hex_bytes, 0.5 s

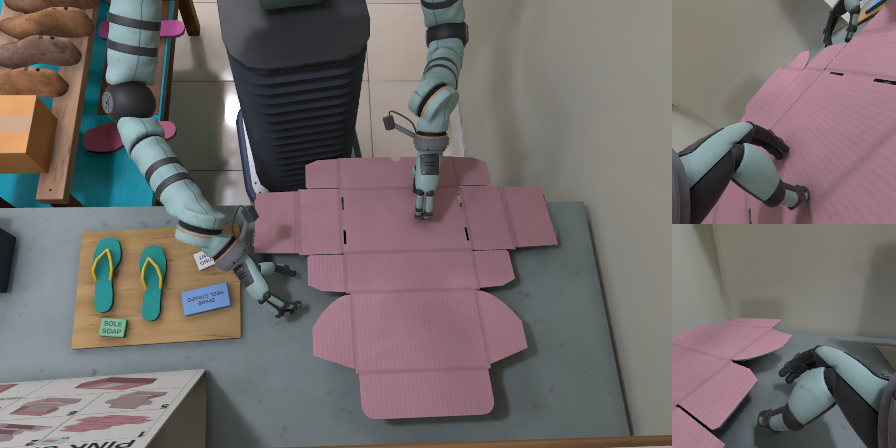R -44 953 215, 77 64 2, 14 -14 -98, 48, tips 13 9 105, 18 70 105, 3 70 105. L 199 965 398, 1 98 -22, -4 22 98, 47, tips 12 -10 104, 18 -70 106, 4 -70 105. Base. Camera 981, 3 94 34, 100 -4 0

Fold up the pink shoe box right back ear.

8587FE8928008008006638008008008008008008008008008008187F4A197F480263F7FF80D7FD7FF8017F2800800800800800800
